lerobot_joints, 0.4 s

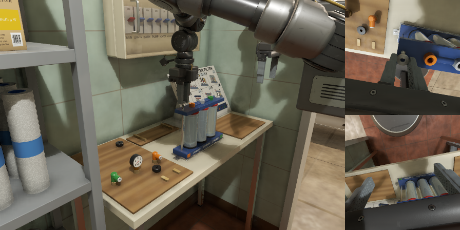R joints 128 -2 -91 132 -61 25 -129, 281 -1 314, 0 0 -100, 0 100 0, 110. L joints 112 24 -113 107 -71 15 -13, 509 185 226, 0 0 -100, -6 -100 0, 21. Torso joints 756. Base. Camera -16 883 481, 60 -73 -34, -77 -64 1
{"right_j1.pos": 127.6, "right_j2.pos": -2.2, "right_j3.pos": -91.3, "right_j4.pos": 132.4, "right_j5.pos": -60.8, "right_j6.pos": 24.8, "right_j7.pos": -129.1, "right_grip.pos": 100, "left_j1.pos": 111.8, "left_j2.pos": 24.2, "left_j3.pos": -113.2, "left_j4.pos": 106.7, "left_j5.pos": -71.3, "left_j6.pos": 15.0, "left_j7.pos": -12.6, "left_grip.pos": 19, "t1.pos": 755.9, "forward.pos": 0.0, "left.pos": 0.0, "turn_left.pos": 0.0}

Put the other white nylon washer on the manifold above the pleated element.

{"right_j1.pos": 127.6, "right_j2.pos": -2.3, "right_j3.pos": -91.3, "right_j4.pos": 132.4, "right_j5.pos": -60.8, "right_j6.pos": 24.8, "right_j7.pos": -129.1, "right_grip.pos": 100, "left_j1.pos": 111.3, "left_j2.pos": 24.0, "left_j3.pos": -113.4, "left_j4.pos": 106.4, "left_j5.pos": -71.1, "left_j6.pos": 14.6, "left_j7.pos": -12.8, "left_grip.pos": 11, "t1.pos": 755.9, "forward.pos": 0.0, "left.pos": 0.0, "turn_left.pos": 0.0}
